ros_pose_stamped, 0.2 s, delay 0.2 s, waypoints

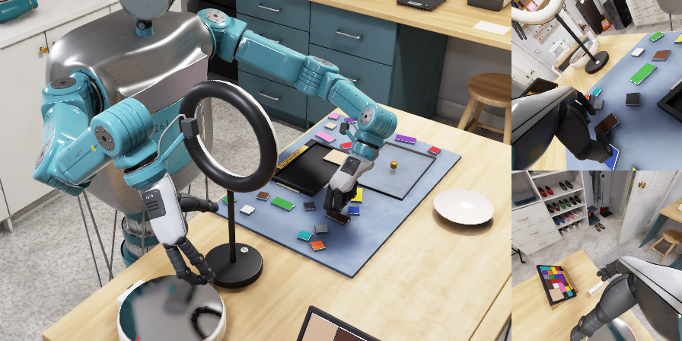R 631 -432 328, 25 61 -76, 50 -75 -44, 96, tips 15 -12 123, 21 106 124, 4 106 125. L 574 88 37, -1 0 -100, 4 100 0, 22, tips 16 -21 106, 17 -72 107, 6 -44 74. Base. Camera 1173 -1025 1010, -50 66 -57, 80 60 -1
right_pose: {position: {x: 0.6313, y: -0.4324, z: 0.3285}, orientation: {x: -0.913, y: -0.209, z: -0.202, w: 0.286}}
right_gripper: {position: 0.0960}
right_thumb: {thumb_x: 0.0150, thumb_y: -0.0119, thumb_z: 0.1231}
right_index: {index_x: 0.0212, index_y: 0.1056, index_z: 0.1242}
right_middle: {middle_x: 0.0040, middle_y: 0.1062, middle_z: 0.1253}
left_pose: {position: {x: 0.5737, y: 0.0883, z: 0.0370}, orientation: {x: -0.018, y: -1.000, z: -0.001, w: 0.007}}
left_gripper: {position: 0.0216}
left_thumb: {thumb_x: 0.0164, thumb_y: -0.0212, thumb_z: 0.1060}
left_index: {index_x: 0.0167, index_y: -0.0721, index_z: 0.1070}
left_middle: {middle_x: 0.0062, middle_y: -0.0435, middle_z: 0.0739}
base: {forward: 0.0000, left: 0.0000, turn_left: 0.000}

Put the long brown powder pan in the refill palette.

right_pose: {position: {x: 0.6313, y: -0.4319, z: 0.3289}, orientation: {x: -0.913, y: -0.209, z: -0.202, w: 0.285}}
left_pose: {position: {x: 0.5774, y: 0.0831, z: 0.0310}, orientation: {x: -0.013, y: -1.000, z: -0.006, w: 0.001}}
left_gripper: {position: 0.0191}
left_thumb: {thumb_x: 0.0164, thumb_y: -0.0222, thumb_z: 0.1060}
left_index: {index_x: 0.0166, index_y: -0.0708, index_z: 0.1065}
left_middle: {middle_x: 0.0062, middle_y: -0.0445, middle_z: 0.0743}
base: {forward: -0.0007, left: 0.0001, turn_left: 0.000}
